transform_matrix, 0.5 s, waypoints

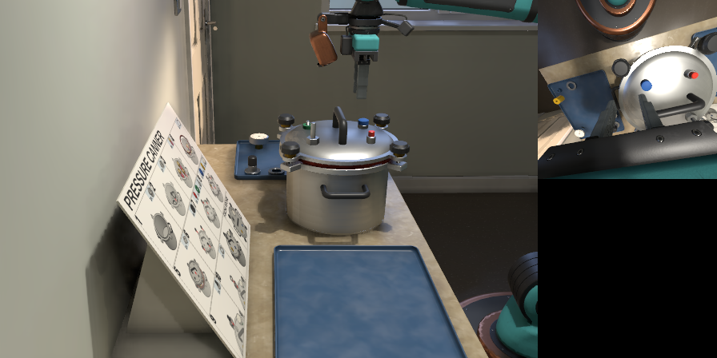R 513 -91 1105, 0 0 -100, 10 100 1, 39. Camera 820 1115 1439, -9 -91 -40, -100 9 0
matrix: -0.995 0.098 0.001 0.513 0.098 0.995 0.005 -0.091 -0.001 0.005 -1.000 1.105; gripper: 0.039

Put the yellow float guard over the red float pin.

matrix: -0.995 0.097 0.001 0.517 0.097 0.995 0.001 -0.289 0.000 0.001 -1.000 1.038
